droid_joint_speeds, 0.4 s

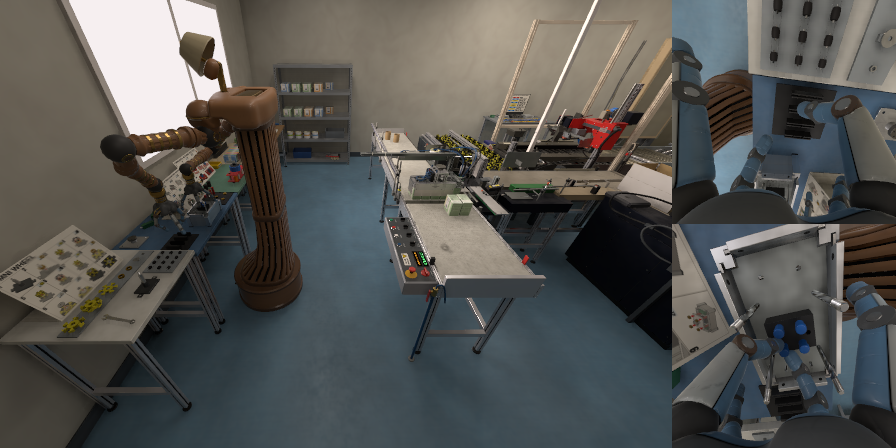R joints 34 53 -111 119 48 -92 -32, 414 14 131, 0 0 -100, -56 83 0, 8, tips 0 -13 178, 115 0 177, 0 15 178, -115 0 177. L joints 71 102 -138 135 61 -49 -58, 387 388 198, 0 0 -100, 61 79 0, 59, tips 0 40 179, 140 0 163, 0 -39 179, -145 0 159. Torso joints 548. Base. Camera -602 1650 1101, -1 -82 -58, -100 1 0

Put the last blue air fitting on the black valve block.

[-0.02, 0.05, 0.10, 0.10, 0.09, -0.11, 0.04, 0.93, 0.000, -0.028, 0.010, 0.000, 0.000, 0.000, 0.000, 0.036, 0.015, 0.000, 0.000, 0.000, 0.00, 0.00, 0.00, 0.00, 0.00, 0.00, 0.00, 0.70, 0.000, 0.000, 0.000, 0.000, 0.000, 0.000, 0.000, 0.000, 0.000, 0.000, 0.000, 0.000, 0.000, 0.000, 0.000, 0.000]
